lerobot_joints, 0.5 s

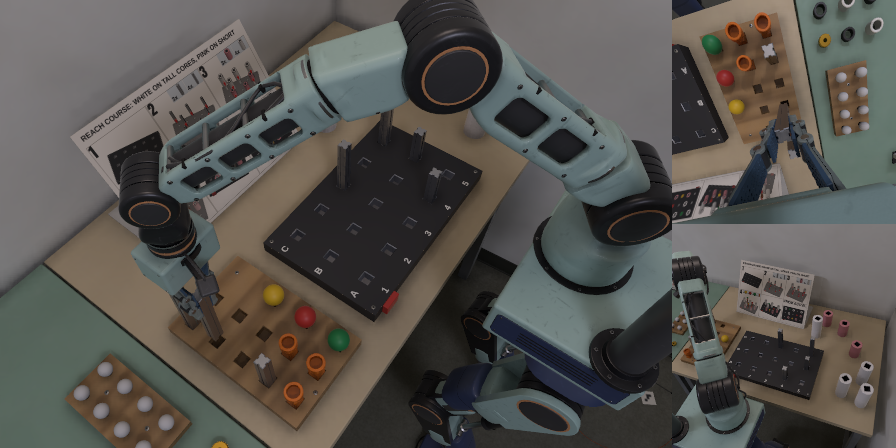R joints -36 45 9 76 -7 59 45, 475 399 173, 0 0 -100, -2 100 0, 19. Torso joints 400. Camera 84 574 929, 33 -46 -82, -80 -59 0
{"j1.pos": -36.4, "j2.pos": 45.3, "j3.pos": 9.0, "j4.pos": 76.1, "j5.pos": -7.3, "j6.pos": 58.9, "j7.pos": 45.4, "grip.pos": 14, "t1.pos": 399.7}

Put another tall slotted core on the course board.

{"j1.pos": -29.3, "j2.pos": 30.9, "j3.pos": 9.3, "j4.pos": 90.2, "j5.pos": -5.3, "j6.pos": 59.3, "j7.pos": 39.4, "grip.pos": 0, "t1.pos": 399.6}
